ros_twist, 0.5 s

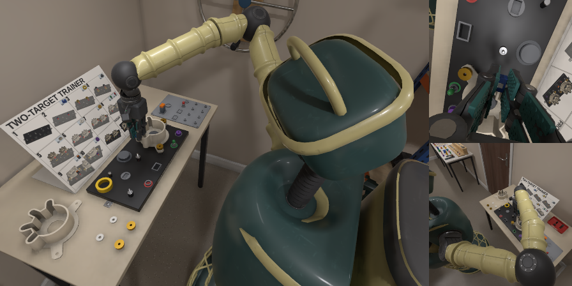R 621 -94 144, 0 0 -100, 98 22 0, 13. Base. Camera 101 324 737, 31 -64 -70, -85 -51 9

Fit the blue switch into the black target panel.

twist: {linear: {x: -0.048, y: 0.184, z: -0.079}, angular: {x: 0.00, y: 0.00, z: 0.00}}
gripper: {position: 0.000}
cmd_vel: {linear: {x: 0.000, y: 0.000}, angular: {z: 0.000}}
